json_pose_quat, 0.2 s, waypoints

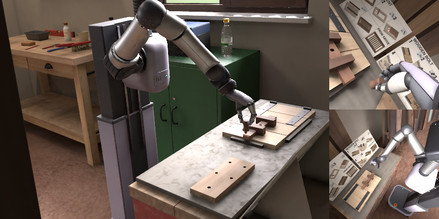R 492 9 135, 5 0 -100, 98 17 5, 15, tips 10 27 106, 19 56 107, 2 55 107, -11 63 102. Base. Camera 1074 -1046 648, -63 69 -36, 76 65 -7
{"arm": {"position": [0.492, 0.009, 0.135], "rotation": [0.017, 0.644, 0.764, 0.017], "gripper": 0.015, "thumb": [0.010, 0.027, 0.106], "index": [0.019, 0.056, 0.107], "middle": [0.002, 0.055, 0.107], "ring": [-0.011, 0.063, 0.102]}, "base": [0.000, 0.000, 0.000]}

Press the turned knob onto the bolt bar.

{"arm": {"position": [0.481, 0.069, 0.135], "rotation": [0.018, 0.650, 0.760, 0.019], "gripper": 0.001, "thumb": [0.011, 0.044, 0.101], "index": [0.018, 0.048, 0.106], "middle": [0.003, 0.045, 0.104], "ring": [-0.011, 0.064, 0.102]}}
